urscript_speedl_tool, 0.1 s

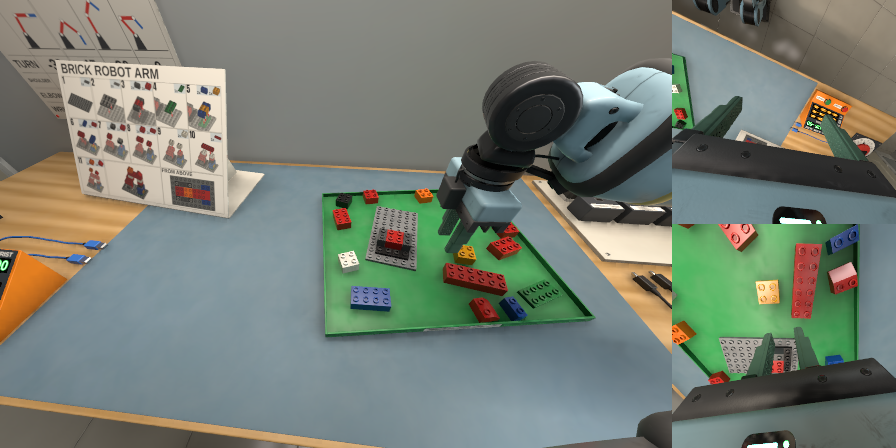R 194 287 252, -1 100 1, -2 1 -100, 28. L -364 43 57, 0 100 0, -100 0 -9, 110. Base. Head -5 45. Camera 362, 0 71 70, 100 0 0

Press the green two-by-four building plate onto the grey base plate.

speedl(in_tool([0.212, 0.089, -0.003, 0.01, -0.01, -0.41]), a=5) # right
rq_move(189) # right
speedl(in_tool([0.000, 0.000, 0.000, 0.00, 0.00, 0.00]), a=5) # left
rq_move(0) # left
set_base([0.000, 0.000, 0.00])
set_head([0.00, 0.00])
